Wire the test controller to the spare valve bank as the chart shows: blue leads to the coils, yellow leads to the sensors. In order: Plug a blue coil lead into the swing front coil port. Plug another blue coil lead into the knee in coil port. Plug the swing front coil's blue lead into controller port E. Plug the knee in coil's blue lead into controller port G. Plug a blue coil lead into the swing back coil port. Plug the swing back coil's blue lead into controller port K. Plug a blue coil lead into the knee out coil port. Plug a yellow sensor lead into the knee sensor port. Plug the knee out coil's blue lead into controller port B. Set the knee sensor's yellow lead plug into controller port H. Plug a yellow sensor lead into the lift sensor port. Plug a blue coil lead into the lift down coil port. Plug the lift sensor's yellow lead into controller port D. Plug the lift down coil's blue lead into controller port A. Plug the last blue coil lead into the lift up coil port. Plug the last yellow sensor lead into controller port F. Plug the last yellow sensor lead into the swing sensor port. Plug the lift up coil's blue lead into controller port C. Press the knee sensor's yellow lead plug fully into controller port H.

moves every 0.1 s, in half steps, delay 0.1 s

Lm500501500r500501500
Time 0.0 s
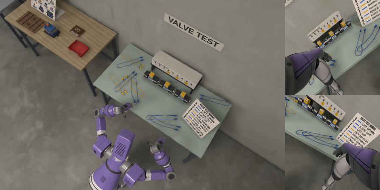C566 R555999358500600500565500576096t515488623i521606624m504606625r487607622e576999289 L479999433500600500435500424096t515512623i521394624m504394625r487393622e411999426

R500498498500504500500t500506501i500494501m500494500r500494500 L494504501496500498500t500494501i500506501m500506500r500506500
R499494492500512500500t500511501i500489501m500488500r500488500e502482498 L484512498491498495500t500489501i500511501m500512500r500512500e465504494
R498486484500526502500t500511501i500488501m500488500r500488500e505452487 L465526496481492488500t500488501i500512501m500512500r500512500e432514483
R501476472500542504500t500512500i500488500m500488500r500488500e505422473 L445542494468486481500t500487500i500512500m500512500r500512500
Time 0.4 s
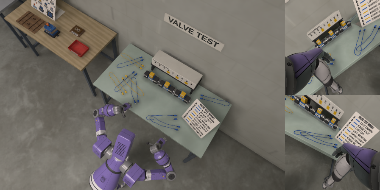C566 R555999357500600500570500572086t515496624i521597626m504598625r488598622e576999289 L477999433503600495436498423086t515504624i521403626m504402625r488402622e408999425

R504474465503550506500t500512500i500489500m500488500r500488500e500412464 L439548494463478478500t500488500i500511500m500512500r500512500
R506478463503552510500t500512500i500489500m500488500r500488500e496422462 L441546492463470478500t500488500i500511500m500512500r500512500
R508482463505548512500t500512500i500489500m500488500r500488500e494438460 L449538491468466479500t500487500i500511500m500512500r500512500
R511486469505540512500t500511500i500489500m500488500r500488500e492456465 L461528490476466484500t500489500i500512500m500512500r500512500
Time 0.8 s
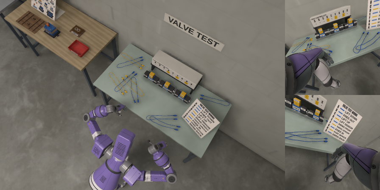C566 R555999350495600503590504543058t515510624i521583626m504583625r488583622e576994282 L466999430521594473449487415057t515489624i521417626m504417625r488417622e385999416

R511490475505534510500t500510500i500488500m500488500r500488500e495476472 L471518491485468490500t500490500i500512500m500512500r500512500
R512494477507532509500t500509500i500494500m500493500r500495500e494484477 L477516492485468492500t500491500i500506500m500507500r500505500
R511496475509532509500t500508500i500494500m500495500r500495500e493488471 L477516494485466492500t500496500i500506500m500505500r500505500
R517500468514540515500t500503500i500496500m500497500r500497500e489490449 L475516491485452490500t500497500m500503500r500503500
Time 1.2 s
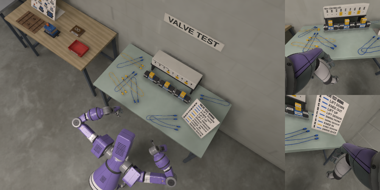C566 R558999344489599510598509519033t515522625i521571626m504570625r488571622e575988276 L460999428536588468469479407032t515477625i521429626m504430625r488429622e366988399

R522504461520548520500t500499500i500498500m500499500e485502435 L478512486485440492500t500500499i500502500m500501500e480444448
R527510455528552521500t501508498i500494499m500497499 L488504483486432497500t500491498i500506499m500503499
R530518457532548519500t500502500i500499500m500499500 L502498484488434501500t500498500i500501500m500501500
R529524467530538517500t500506499i500496499m500498500 L511494487490442505500t500495499i500504499m500502499
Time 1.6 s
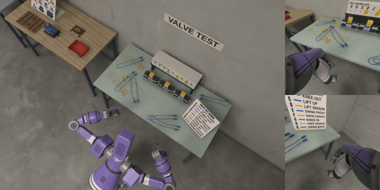C566 R562999337482593531597522488024t515527624i521566625m504567625r488568622e572988263 L458999425551583478509470405023t515472623i521435625m504433625r488432622e362977389

R524522475524526514500t499498501i500502500m500500501 L511492491493456507500t500503501i500498500m500499500e537458524
R518516484517518508500i500502500 L512494495492468505500i500498500
R511510491513510505500m500501500 L510494497496482502500m500499501
R506506497506504501500 L504496500498492502500
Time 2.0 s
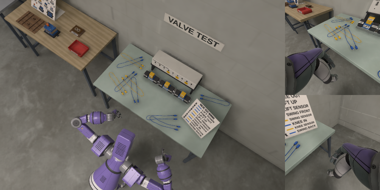C566 R567999333482585549591533475025t515527624i521567625m504567626r488568622e567994249 L460999424553584490537466414025t515473624i521434625m504433625r488432622e369969393

R502502500
hold
hold
Li500499500
Lt500505501i500493502m500505497r500502499
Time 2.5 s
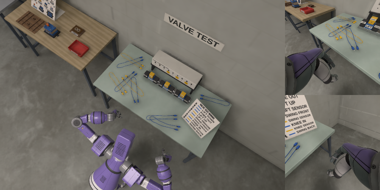C566 R567999333482584550591534475025t515527625i521567625m504568625r488568622e566995247 L460999424553585490539466415026t515474624i521433625m504432626r488432622e370966393

Lt500517502i498480502m501517484r501514491
Lt500528501i496471500m501523466r502528472
Lt501529499i495473498m502518456r502524457
Lt500523496i496480496m501507470r502513457
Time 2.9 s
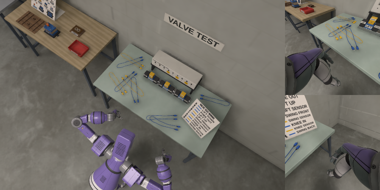C566 R567999333482584550591534475025t515527625i521567625m504568625r488568622e566995247 L460999424553584490539466415049t515495626i518409627m505454600r489454603e370966393

Lt500513497m501500484r501501473
Lm500499494r500500491
Lr500499496
hold
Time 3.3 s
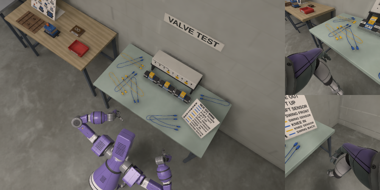C566 R567999333482584550591534475025t515527625i521567625m504568625r488568622e566995247 L460999424553584490539466415072t515512623i515394624m506456575r490460568e370966393

hold
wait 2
Rt500496500i500505501m500497498r500499500
Rt500485502i498517503m501485488r500490495
Rt500472501i496526501m501476469r501477478
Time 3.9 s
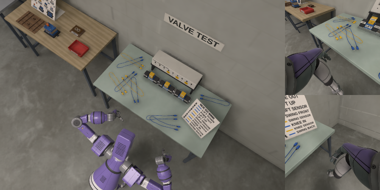C566 R567999333482584550591534475028t515525625i521570626m504566624r488568622e566995247 L460999424553584490539466415072t515512623i515394623m506456574r490459566e370966393

Rt501468499i495531497m501482462r502473458
Rt501475497i496522496m501492468r503484453
Rm501498482r502495469
Ri499504499m501498492r500500489
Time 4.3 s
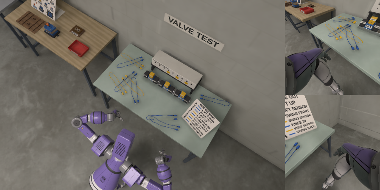C566 R567999333482584550591534475068t516491624i516604624m506544582r490539574e566995247 L460999424553584490539466415072t515512623i515394623m506456574r490459566e370966393

Rm500500494r500501496
hold
hold
Rr500500499
hold
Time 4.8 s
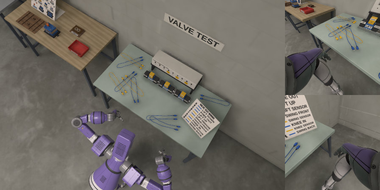C566 R567999333482584550591534475071t516488623i515605624m506544575r490541566e566995247 L460999424553584490539466415072t515512623i515394623m506456574r490459566e370966393

R500498500 L500498500
R500492500 L500492500
R498484500e502488504 L500482500e500484498
R498472500e500478504 L500470500e500468498
R500464500e500470502 L500462500e500458496
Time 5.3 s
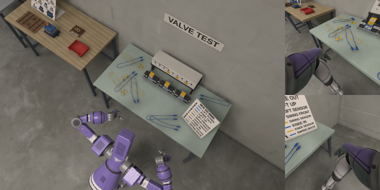C566 R567999333482584550591534475071t516488623i515605624m506544575r490540566e566994247 L460999424553584490539466415072t515512623i515394623m506456574r490459566e370965393

R500456500e503468506 L500456500e499456494
R500452500e503468508 L500454500e499456494
R500458500e503470506 L500458500e499456494
R500462500e500470504 L500460500e499458494
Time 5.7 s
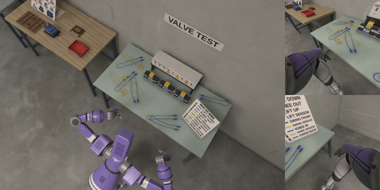C566 R567999333482584550591534475071t516488623i515605624m506544575r490540566e566987248 L460999424553584490539466415072t515512623i515394623m506456574r490459566e370956392

R500464500e500470504 L500464500500500498500e500462496
R500460500502500500500e500468502 L500462500e498460496
R500458500e500466502 L500458500e500456496
R500460500e500464504 L500458500e502454496
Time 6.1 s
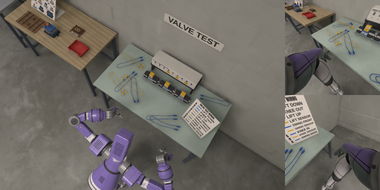C566 R567995333482584551591534475071t516488623i515605624m506544575r490540566e566981249 L460996424553584490539465415072t515512623i515394623m506456574r490459566e370947391

R500458500e500464504 L500458500e502454496
R500458500e500462504 L500458500502500500500e502454496
R500454500e500462504 L500456500e502452496
R500454500e501460506 L500454500e502452496
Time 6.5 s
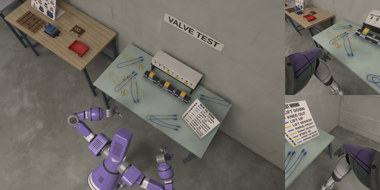C566 R567986333482584551591534475071t516488623i515605624m506544575r490540566e566973250 L460987424553584491539466414072t515512623i515394623m506456574r490459566e370937390

R500456500e500460504 L500456500e502454496
R500460500e498462502 L500460500e500454496
R500460500e498462502 L500458500e500454496
R500458500e498462502 L500458500e500452496
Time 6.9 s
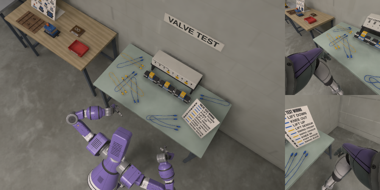C566 R567977333482584551591534475071t516488623i515605624m506544575r490540566e566965250 L460978424553584491539466414072t515512623i515394623m506456574r490459566e371927389

R500458500e498462500 L500458500e500452496
R500458500500500498500e496460500 L500458500e499450494
R500456500e496460500 L500454500e499448494
R500456500e496460500 L500456500e499446494
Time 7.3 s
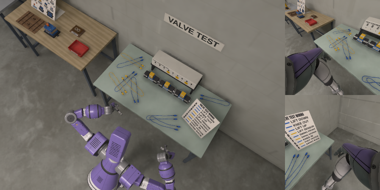C566 R567968333483584551591534475071t516488623i515605624m506544575r490540566e566957251 L460969424553584491539466414072t515512623i515394623m506456574r490459566e371917388

R500460500e494460499 L500460500e501446494
R500462500e494460497 L500462500e501446494
R500462500e494462499 L498462500e501446494
R500466500e492462497 L500466500e504444496
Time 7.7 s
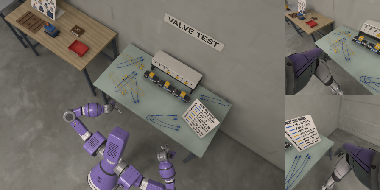C566 R567960333483584551591534475071t516488623i515605624m506544575r490540566e565949251 L460960424553584491539466414072t515512623i515394623m506456574r490459566e371906387

R500474502e489464493 L500474500e506444497
R502490502498502502500e494480497 L500488502498500502500e508464499
R502500502e498496502 L502500502e506486501
R500504500e502506504 Le504500502
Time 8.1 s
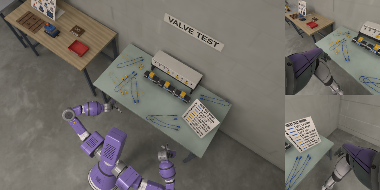C566 R567956333482584550590534474071t516488623i515605624m506544575r490540566e563942250 L460956424553585490539466415072t515512623i515394623m506456574r490459566e372895386

hold
hold
hold
hold
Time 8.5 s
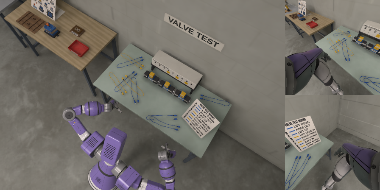C566 R567956333482584551590534474071t516488623i515605624m506544575r490540566e563943250 L460956424553585490539466415072t515512623i515394623m506456574r490459566e373895386

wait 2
R500498500
B502501498
B509503493
L500500502 B519507484
B531512474
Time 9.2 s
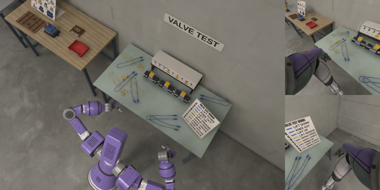C566 R568956333483584551590534473071t516488623i515605624m506544575r490540566e563942251 L462956425553584490538466414072t515512623i515394623m506456574r490459566e374895388

B542515465
B550518459
B557520453
B560521450
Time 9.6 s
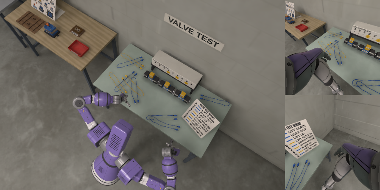C566 R578956339489584552587534464071t516488623i515605624m506544575r490540566e564942256 L483956442551584484529466410072t515512623i515394623m506456574r490459566e389895411

B564521447
B564521447
B563521448
B558520452
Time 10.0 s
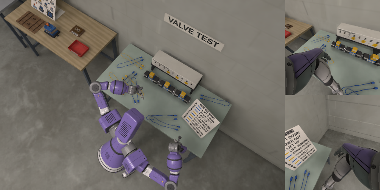C566 R594956344497584553580534451071t516488623i515605624m506544575r490540566e567942264 L516956460548585476515466407072t515512623i515394623m506456574r490459566e418895443

B552518456
B545516462
B535513471
B525509479
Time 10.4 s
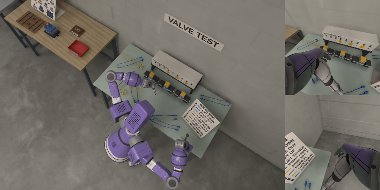C566 R608956346503584553573534441071t516488623i515605624m506544575r490540566e571942270 L544956472545585471503466406072t515512623i515394623m506456574r490459566e446895468

B514505488
hold
hold
hold
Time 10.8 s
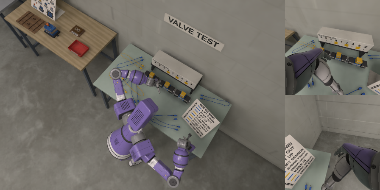C566 R611956346505584553572534439071t516488623i515605624m506544575r490540566e573942273 L551956473544585469500466406072t515512623i515394623m506456574r490459566e456895475

hold
hold
hold
hold
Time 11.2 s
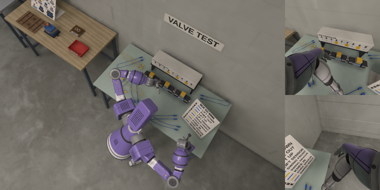C566 R611956346505584553572534439071t516488623i515605624m506544575r490540566e572942272 L551956473544584469500466406072t515512623i515394623m506456574r490459566e456895475

hold
hold
hold
hold
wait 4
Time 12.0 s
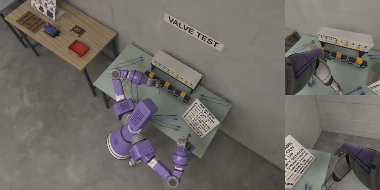C566 R610956346505584553572534439071t516488623i515605624m506544575r490540566e572942272 L551956473544584469500466406072t515512623i515394623m506456574r490459566e456895475

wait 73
B500499501
B501496503
B504491507
B507485511
B509479515
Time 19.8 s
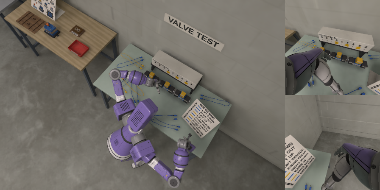C566 R612955346504584553573534440071t516488623i515605624m506544575r490540566e575942272 L551956473545584470501466406072t515512623i515394623m506456574r490459566e456895473

B512474519
B514470522
B515468524
B517465526
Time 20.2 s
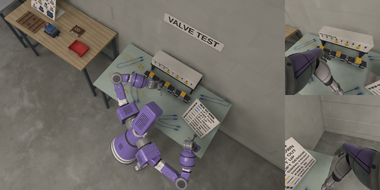C566 R623956345501584554576534444071t516488623i515605624m506544575r490540566e588942270 L555956468546584473507466406072t515512623i515394623m506456574r490459566e459895464

B518464528
B517464528
B517464527
B517465526
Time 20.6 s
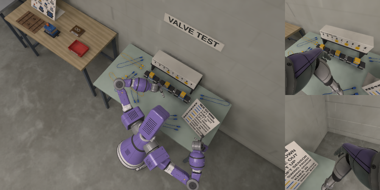C566 R637956346497584553580534451071t516488623i515605624m506544575r490540566e608942268 L559956463548584476514466407072t515512623i515394623m506456574r490459566e464895452

B515468524
B513471522
B511476519
B509481515
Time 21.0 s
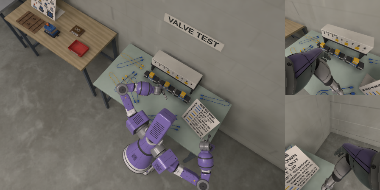C566 R650956347493584553583534456071t516488623i515605624m506544575r490540566e627942267 L564956458550584480521466408072t515512623i515394623m506456574r490459566e470895440

B507486511
B504491506
hold
hold
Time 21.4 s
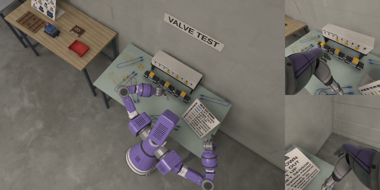C566 R655956348491584553584534459071t516488623i515605624m506544575r490540566e636942267 L566956457550585481523466409072t515512623i515394623m506456574r490459566e473895435

hold
hold
hold
hold
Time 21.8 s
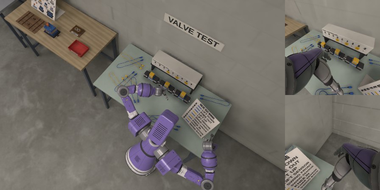C566 R654956348492584553584534459071t516488623i515605624m506544575r490540566e635942267 L565956457550584481523466409072t515512623i515394623m506456574r490459566e473895435

hold
hold
hold
hold
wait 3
